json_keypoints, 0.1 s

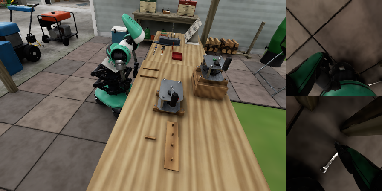R 274 -231 70, -70 4 -72, 70 -16 -69, 27, tips 55 104 74, 27 141 100, 4 151 104, -17 145 97, -40 123 85. L 179 376 271, 0 -88 -47, 0 -47 88, 21, tips 17 -22 107, 17 -72 108, 6 -44 74, -10 -40 66, -22 -39 59. Base. Camera 582 -1475 1447, -11 78 -62, 98 18 5
{"right": {"points": [357.5, -235.3, 155.9, 257.4, -227.1, 86.1, 290.6, -234.8, 53.5], "thumb": [55.4, 103.9, 74.1], "index": [26.8, 140.9, 100.3], "middle": [3.8, 151.2, 103.8], "ring": [-17.3, 145.1, 97.2], "little": [-40.0, 122.8, 84.8]}, "left": {"points": [178.3, 481.4, 327.7, 178.5, 365.9, 289.2, 178.5, 385.2, 253.0], "thumb": [17.2, -21.9, 106.9], "index": [16.7, -72.2, 107.7], "middle": [6.5, -43.7, 73.8], "ring": [-10.1, -39.8, 65.8], "little": [-21.6, -39.4, 59.4]}, "base": [0.0, 0.0, 0.000]}

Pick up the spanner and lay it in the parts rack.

{"right": {"points": [353.5, -233.3, 155.2, 252.0, -225.1, 87.4, 284.8, -233.0, 54.0], "thumb": [55.4, 103.8, 74.2], "index": [26.4, 143.1, 97.3], "middle": [4.8, 151.2, 104.3], "ring": [-17.2, 145.2, 97.1]}, "left": {"points": [178.3, 481.3, 327.8, 178.6, 365.9, 289.1, 178.6, 385.1, 253.3], "index": [16.3, -71.5, 107.7], "middle": [6.5, -43.6, 73.7], "ring": [-10.1, -39.6, 66.2], "little": [-21.4, -39.4, 58.6]}, "base": [0.1, 0.1, 0.000]}
